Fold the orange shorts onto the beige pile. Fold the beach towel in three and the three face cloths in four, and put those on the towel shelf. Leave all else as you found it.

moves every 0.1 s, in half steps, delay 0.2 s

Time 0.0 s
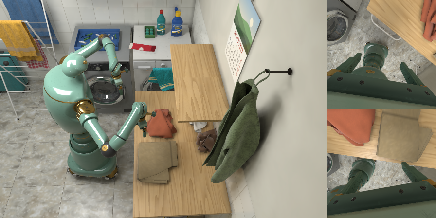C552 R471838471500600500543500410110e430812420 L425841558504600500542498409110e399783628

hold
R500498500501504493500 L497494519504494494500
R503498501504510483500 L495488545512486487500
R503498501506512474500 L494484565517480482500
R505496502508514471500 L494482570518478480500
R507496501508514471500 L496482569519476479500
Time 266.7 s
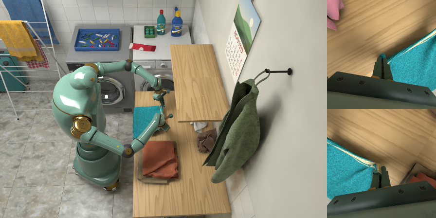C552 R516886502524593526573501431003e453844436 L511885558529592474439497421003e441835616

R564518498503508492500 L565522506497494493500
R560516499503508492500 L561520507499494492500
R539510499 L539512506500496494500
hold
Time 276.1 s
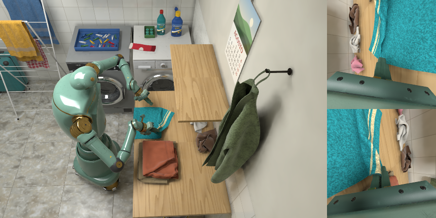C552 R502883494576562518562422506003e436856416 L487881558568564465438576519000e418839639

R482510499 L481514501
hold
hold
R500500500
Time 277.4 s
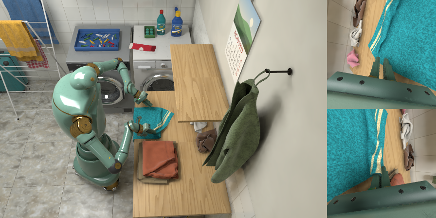C552 R496887494577562517562421506003e433858415 L487884556573561470435576496011e417846635

L524490495484470513504
L524490495483470516500
L526492494483470516503
L526494494484470513500
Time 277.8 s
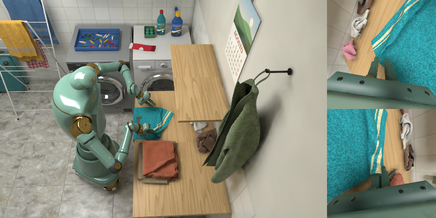C552 R496887494577562517562421506003e433858415 L492883554573565478431567472018e423848629

L525494492484470513504
L525492492484472513500
L523492493484472513500
L526496494485470511500
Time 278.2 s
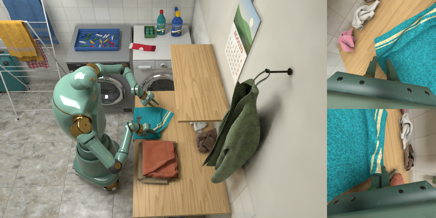C552 R496887494577562517562421506003e433858415 L497881552569570485434554449025e429850623

L525504492485470506504
L524508490484470504500
L522508491484470504500
L524506490487470505500
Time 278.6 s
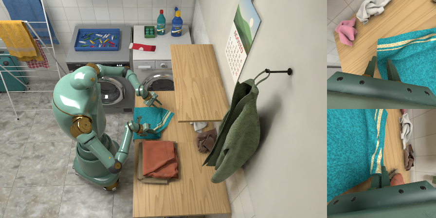C552 R496887494577562517562421506003e433858415 L502881550566574491443542429029e434851616

L524508490487470505504
L522508491484470504500
L520510492484470504500
L522508491486470503500
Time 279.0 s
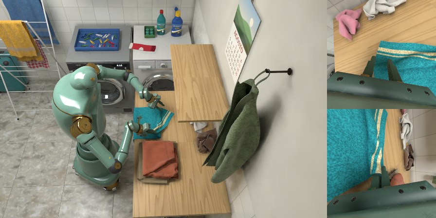C552 R496887494577562517562421506003e433858415 L508883548565576498459532414033e437853608

L522506491487470505505
L521506489485470506500
L521506489484470504500
L522508491486470503500e513492464
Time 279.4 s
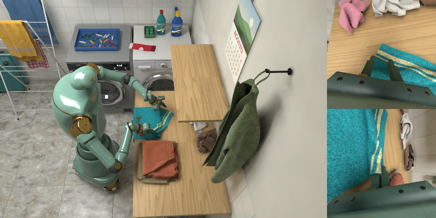C552 R496887494577562517562421506003e433858415 L513885545562579504479521404038e440855600

L522508491486470503504
L522508491484470504500
L521508489485470506500
L521508489487470505500
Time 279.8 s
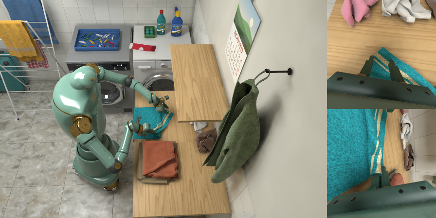C552 R496887494577562517562421506003e433858415 L518886543557581509501510400042e442854592

L520508490486472503500
L512504493492482501500
L504500498498494501505
L498498501500500500500
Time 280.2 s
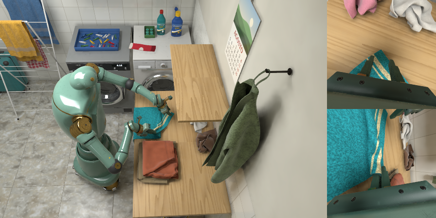C552 R496887494577562517562421506003e433858415 L523888540552585512523500403042e445852583

L498498501499502498497
hold
L500500500500500500500
hold
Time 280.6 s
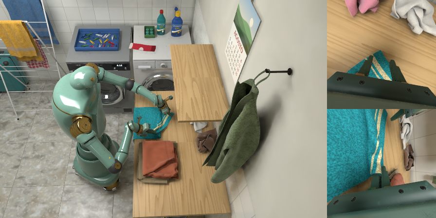C552 R496887494577562517562421506003e433858415 L524888540552585512525498403044e445852583

hold
L498498501
L498500501
L504514505
L509528507
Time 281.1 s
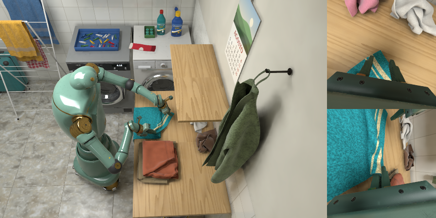C552 R496887494577562517562421506003e433858415 L524889540552585512525498403044e445852582

L512536508
L510536509
L505522507
hold
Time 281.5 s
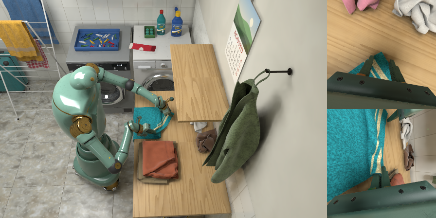C552 R496887494577562517562421506003e433858415 L526896541551585512525499403044e445853582

hold
L500502500500500500490
L500502500500500500490
hold
